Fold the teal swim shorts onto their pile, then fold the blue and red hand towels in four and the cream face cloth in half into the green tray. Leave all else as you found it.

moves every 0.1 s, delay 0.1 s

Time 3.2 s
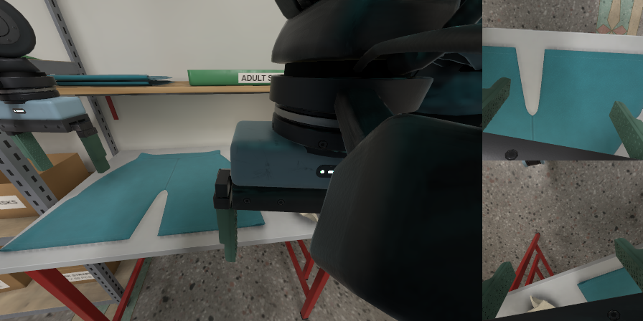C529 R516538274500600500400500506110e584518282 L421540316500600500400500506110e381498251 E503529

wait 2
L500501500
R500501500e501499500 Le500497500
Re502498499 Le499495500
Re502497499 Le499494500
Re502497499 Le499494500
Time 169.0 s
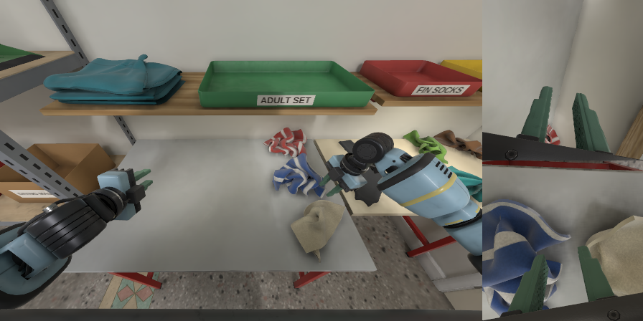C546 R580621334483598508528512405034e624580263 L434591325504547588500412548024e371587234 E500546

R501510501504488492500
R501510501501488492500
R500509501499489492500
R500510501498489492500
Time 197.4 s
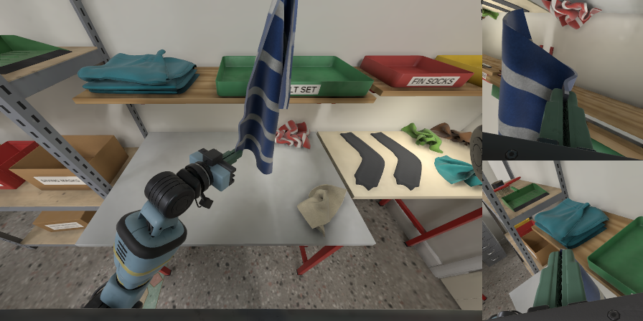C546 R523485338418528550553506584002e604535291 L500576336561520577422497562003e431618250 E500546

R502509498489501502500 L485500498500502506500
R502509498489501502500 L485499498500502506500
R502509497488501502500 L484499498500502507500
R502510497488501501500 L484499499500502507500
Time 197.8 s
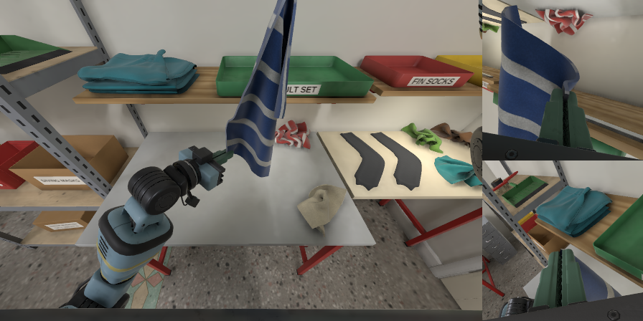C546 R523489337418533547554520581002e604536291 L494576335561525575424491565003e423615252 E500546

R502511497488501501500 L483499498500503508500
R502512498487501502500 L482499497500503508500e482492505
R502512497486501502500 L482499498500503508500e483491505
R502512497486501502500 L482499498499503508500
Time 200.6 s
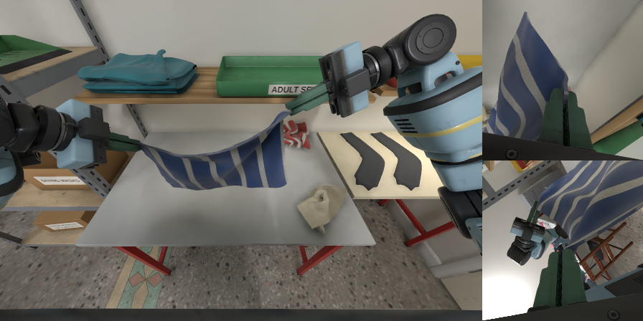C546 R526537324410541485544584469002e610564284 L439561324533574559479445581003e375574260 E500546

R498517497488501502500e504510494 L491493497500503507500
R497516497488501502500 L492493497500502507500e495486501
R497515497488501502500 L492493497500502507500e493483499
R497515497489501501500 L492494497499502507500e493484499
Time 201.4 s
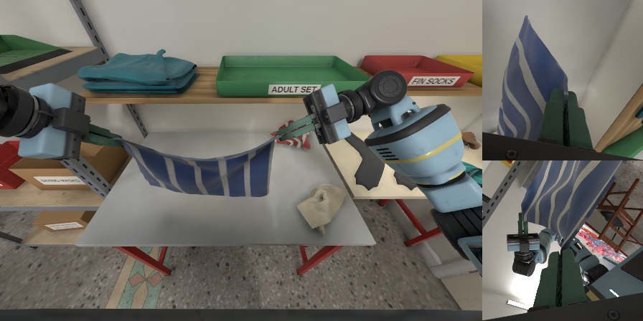C546 R523551321408530475539570440002e611573279 L432555321520580557496443582003e371562260 E500546

R498508499495500501500 L498498498500501503500
R500502500498500500500
R500500500
L500500500
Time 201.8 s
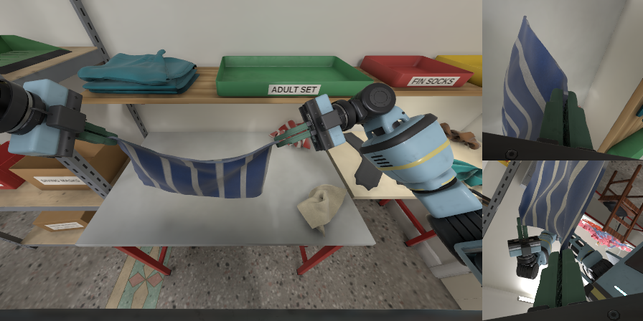C546 R523554320407526474537566434002e611575278 L431554321517581556500443582003e370559260 E500546

hold
hold
hold
hold
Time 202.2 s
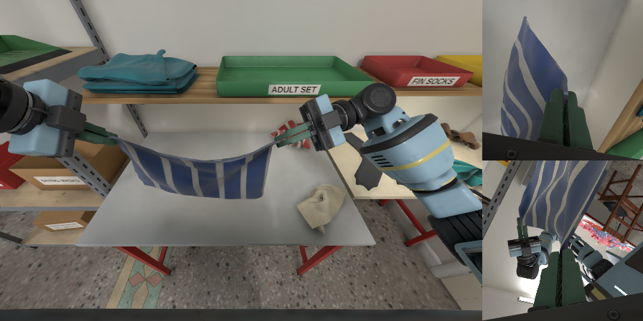C546 R523554320407527474537566434002e611575278 L431554321517581556500443582003e370559260 E500546

hold
hold
hold
hold
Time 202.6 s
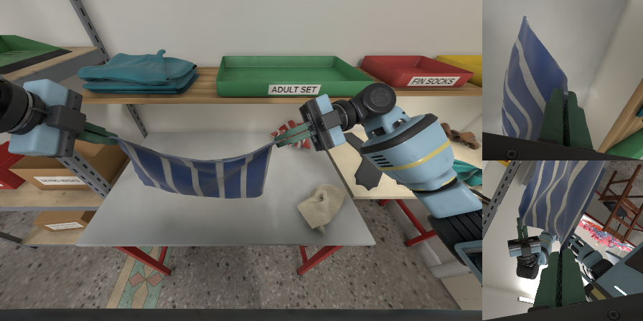C546 R523554320407527474537566434002e611575278 L431554321518581556500443582003e370559260 E500546

hold
hold
L498500500
L496500500e494494493
L494500500e492491490
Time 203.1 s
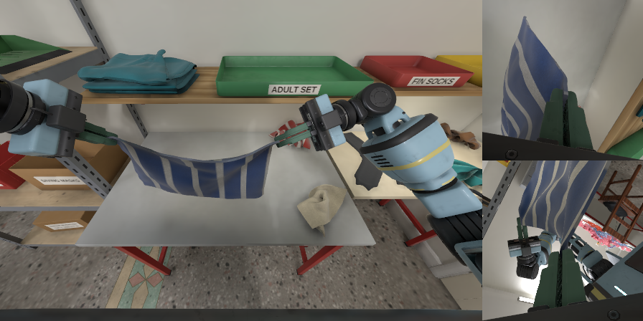C546 R523554320407527474537566434002e611575278 L431554321518581556500443582003e370559260 E500546

L494499500e493492491
L495499500e495495493
L496500500
L497500500
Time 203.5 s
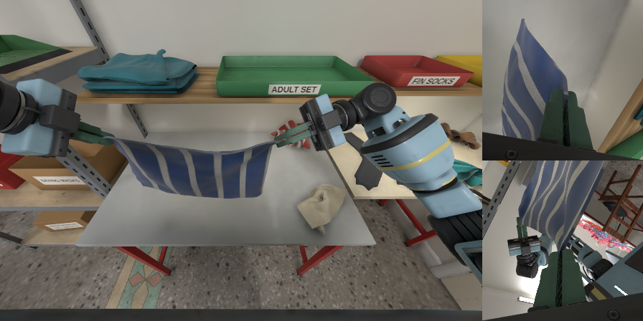C546 R523554320407527474537566434002e611575278 L429554321518581556500443582003e367556256 E500546

hold
hold
hold
hold
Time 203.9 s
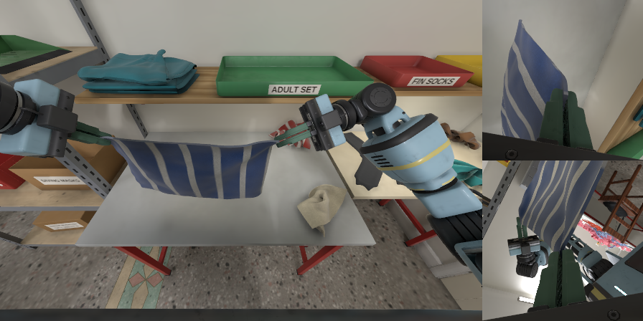C546 R523554320407527474537566434002e611575278 L428554321518581556500443582003e366556255 E500546

hold
hold
hold
hold
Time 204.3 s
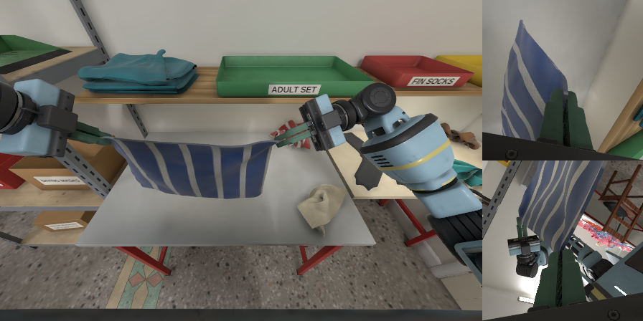C546 R523554320407527474537566434002e611575278 L428554321518581556500443582003e366556256 E500546

R500503492501500500500 L500503492
R500506483503500500500 L500506484
R500509480504500500500 L500509480
R500511483504500500500 L500511483
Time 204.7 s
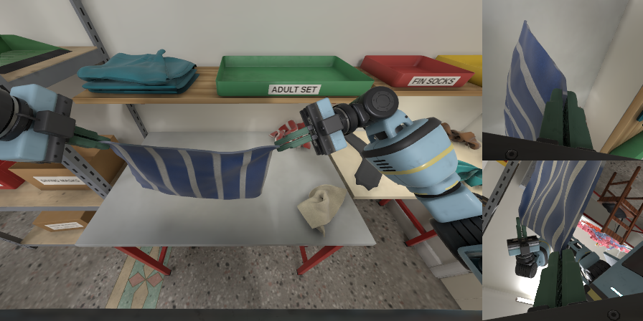C546 R523556317407527474538567436002e613577276 L428555317517581556500443582003e365555252 E500546

R501514490504500501500 L500514489
R500516495504500501500 L500516494
R500521498503500500500 L500521498
R500524499503500499500 L500524500
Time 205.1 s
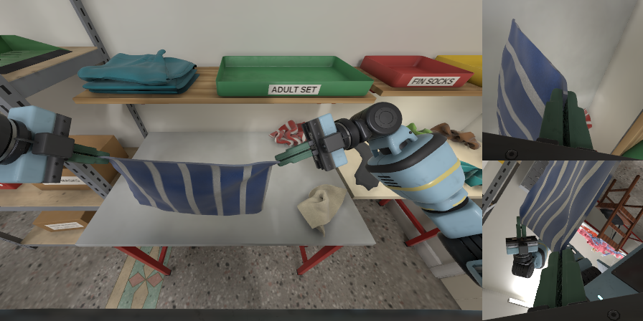C546 R522561312407528476537571440002e616581271 L428561312518581556500443582003e361555245 E500546

R500522503504500499500 L499522503
R500519508505499499500 L499519508
R500516517505499499500e494500506 L500516517
R500514524506499498500 L500514524
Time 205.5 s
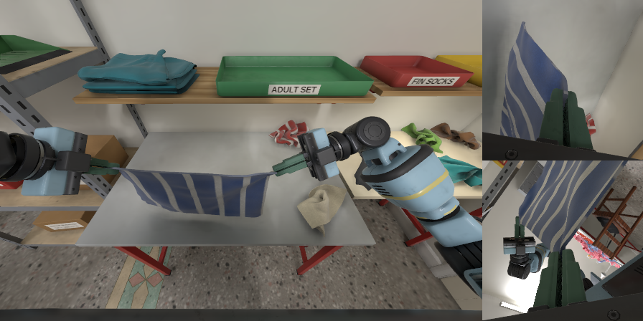C546 R523571313408531477538574445002e615584269 L428571314518581556500443582003e360556241 E500546

R500514527506499498500 L500514527
R500515526505499499500 L500515525
R500516523505499499500 L500516523501500501500
R500516521505500498500 L500516522
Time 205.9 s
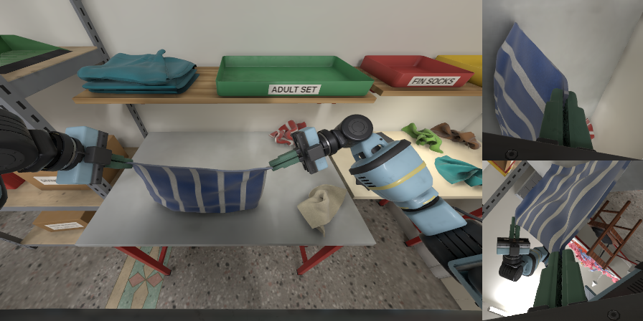C546 R523577324409534478541578452002e610584274 L428577324518581556500443582003e364563247 E500546

R500517521505500498500 L500517521501500500500
R499517521505499499500 L500517521502500500500
R499517521505499499500 L500517520
R500516520504500498500 L500516520
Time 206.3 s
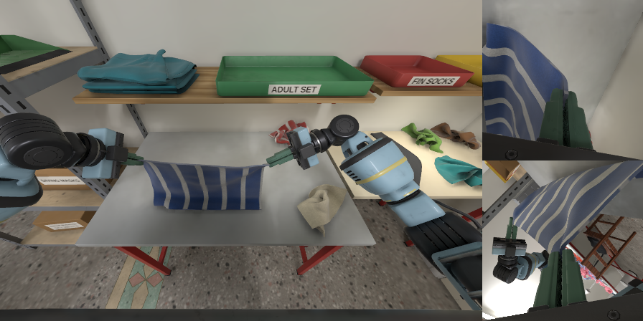C546 R523584334410538480543580458002e604584278 L428584334517580557500442581003e368568251 E500546

R500515519503500498500 L500515519501500500500
R500515519503499499500 L500515518502500500500
R500515518503499499500 L500515517
R500513517503500498500 L500514517
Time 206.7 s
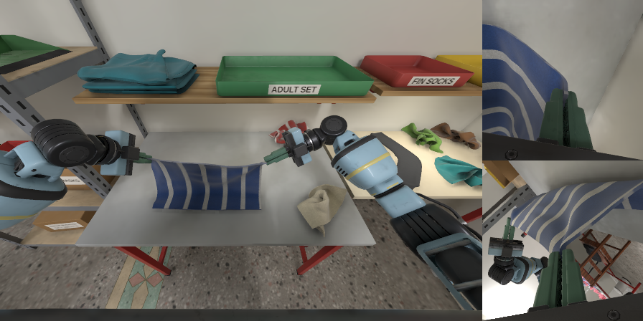C546 R523591342410540481544581462002e598583282 L428591343517579558500441580003e371573254 E500546

R500512516 L500512516502500500500
R500512515502500499500 L500511515
R500512514503499499500 L500511514
R500510512 L500510512501501501500
